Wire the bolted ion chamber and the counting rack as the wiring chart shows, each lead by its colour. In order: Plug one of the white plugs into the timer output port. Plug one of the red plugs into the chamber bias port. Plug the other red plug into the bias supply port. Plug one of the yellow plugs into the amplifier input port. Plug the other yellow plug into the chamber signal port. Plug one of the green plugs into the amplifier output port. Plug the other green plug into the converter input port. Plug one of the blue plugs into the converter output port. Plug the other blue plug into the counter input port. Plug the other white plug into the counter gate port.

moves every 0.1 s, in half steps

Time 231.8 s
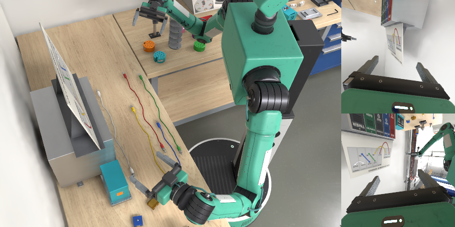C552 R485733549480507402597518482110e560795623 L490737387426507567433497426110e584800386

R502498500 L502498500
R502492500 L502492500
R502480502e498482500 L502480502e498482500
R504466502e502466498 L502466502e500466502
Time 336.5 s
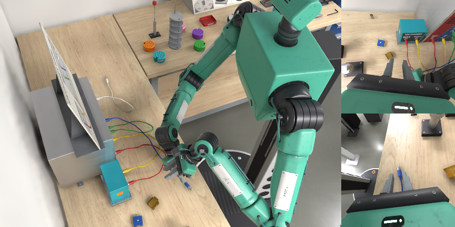C552 R531825417541576449422500438025e539794533 L508790407439578490484500599026e604791359

R511532480
R506528488498498500500
R502518498
R502508502
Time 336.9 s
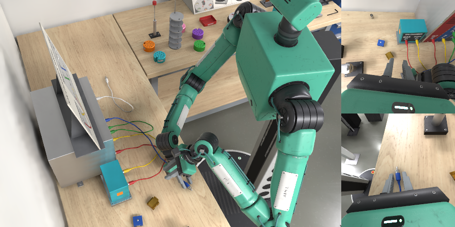C552 R532831414542576450423500437025e540795530 L508790407439579490484500599026e604791359

R502504502
hold
R502504502500500502475
hold
hold
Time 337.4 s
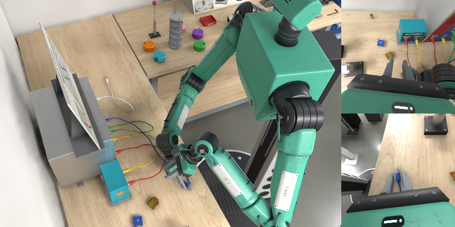C552 R532831414541576449423500437025e540795530 L508790407439578490484500599026e604791359

hold
hold
hold
hold
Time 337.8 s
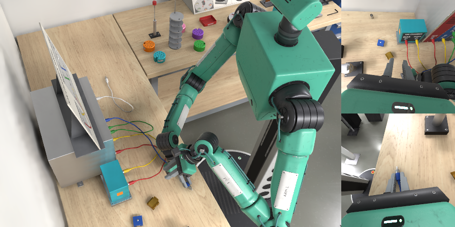C552 R532831415542576449423500436013e540795530 L508790407439578490484500599026e604791359

hold
hold
R498486500500510500500
R496464504500520500500e512508512
R494432514500526500500e509508522
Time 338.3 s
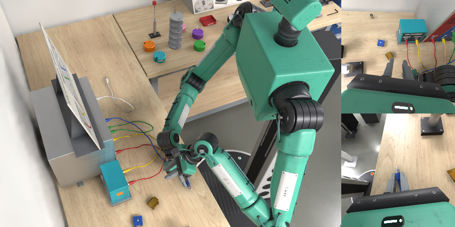C552 R531827414538576447419500442013e541795531 L508790407439579490484500599026e604791359

R489410528500530500500
R483400540500532500500
R479402549500532500500
R472410559500530500500
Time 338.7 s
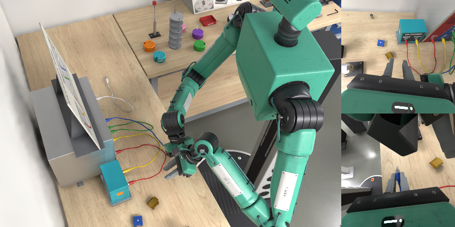C552 R528808422524576439407500463013e541796539 L508790407439578490484500599026e603791359

R466416565500530500500
R462422571500532500500e499496544
R460430575500532500500
R456436579500532500500
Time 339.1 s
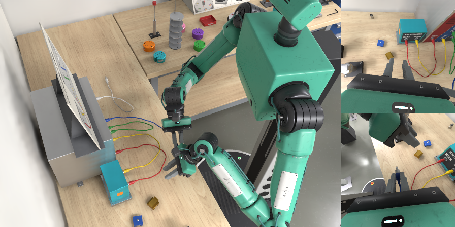C552 R519791436509576435401499486013e541795549 L508790407439578490484500599026e604791359

R450442583500532500500
R444450585500532500500
R442456586500530500500
R438464586500532500500e503490550
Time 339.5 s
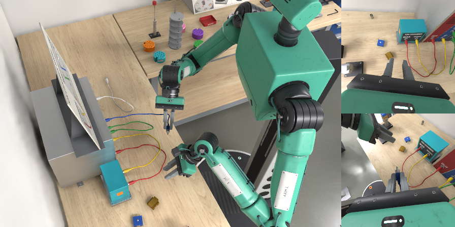C552 R508780454494576435400500509013e539792561 L508790407439579490484500599026e604791359

R434470586500532500500
R430480584500532500500
R424488582500532500500
R420500582500532502500
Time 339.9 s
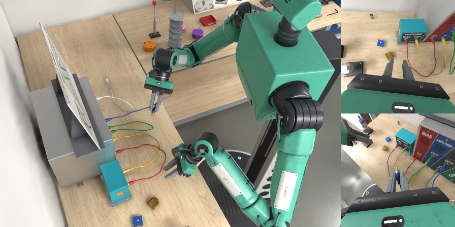C552 R492775472479575438405500533013e541789572 L508790407439578490484500599026e604791359

R418510578500532502500
R416524572500534500500
R414536566500534500500e522506517
R417548554500534502500 L502498500
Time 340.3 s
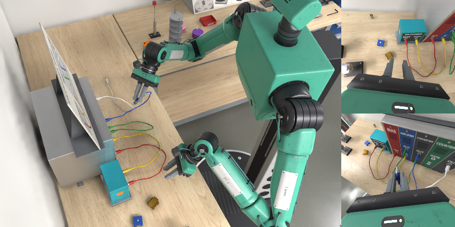C552 R474780488464575445416500554013e544788579 L508790407439578490484500599026e604791359

R419558546500532502500
R421570536500532500500
R427578526500534500500
R434586514500534502500
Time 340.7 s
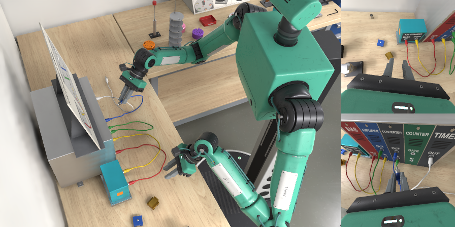C552 R457795496452575454431500572013e548791577 L508790407439579490484500599026e603791359

R438590506500534502500
R448586501500532500500
R458578497500532500500
R472558495500528502500
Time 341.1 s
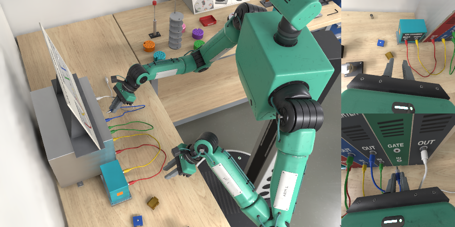C552 R445813497443575467450500587013e550796567 L508790407439579490484500599026e603791359

R484536494500522502500
R494516496500514500500
hold
hold
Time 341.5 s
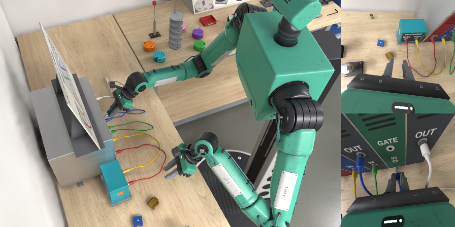C552 R442818497439575474460500592013e552798562 L508790407439578490484500599026e603791359

hold
hold
hold
R502498498
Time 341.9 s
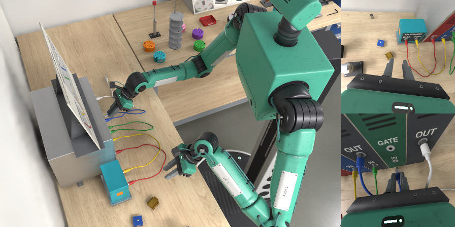C552 R443818497439575474460500592013e552798562 L508790407439579490484500599026e603791359

hold
hold
hold
hold
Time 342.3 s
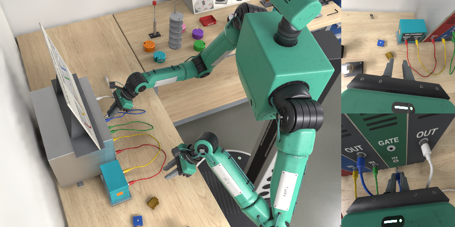C552 R443818496439575474460500592013e552798561 L508790407439579490484500599026e603791359

hold
hold
hold
hold
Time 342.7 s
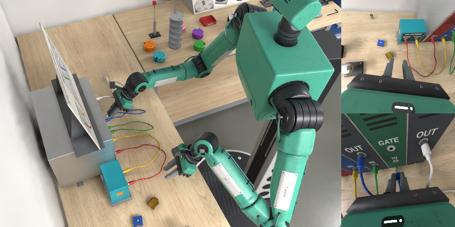C552 R443818496439575474460500592013e552798561 L508790407439579490484500599026e603791359

hold
hold
hold
hold
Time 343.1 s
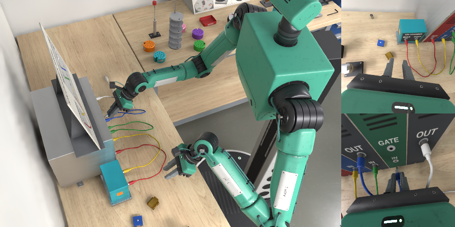C552 R443818496439575474460500592013e552798561 L508790407439579490484500599026e603791359

hold
R494500496
R486500492
R484498492
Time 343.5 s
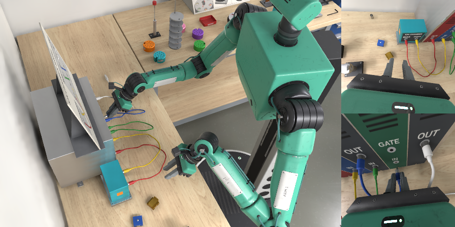C552 R441819495439575474460500592013e550798560 L508790407439578490484500599026e603791359

R486498494
R488500494
R488498494
R486496494
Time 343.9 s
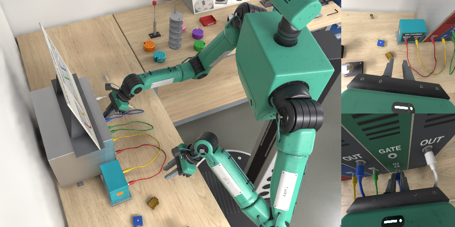C552 R438819494439575474460500592013e548797558 L508790407439578490484500599026e603791359

R484498494
R482498492
R480498491
R480498491
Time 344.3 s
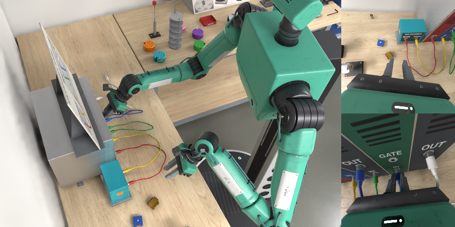C552 R436819493440576474460500592013e545796556 L509790408439578490484500599026e603791359

R490498496
R496498500
R502498502
R504498502
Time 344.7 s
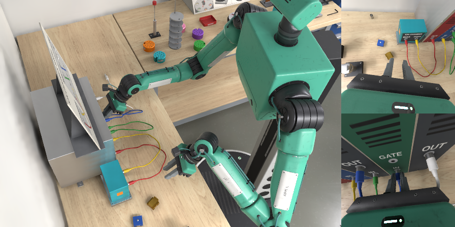C552 R436819493440575474460500592013e546796557 L508790407439579490484500599026e603791359

hold
hold
R502498500500500502512
R502496500
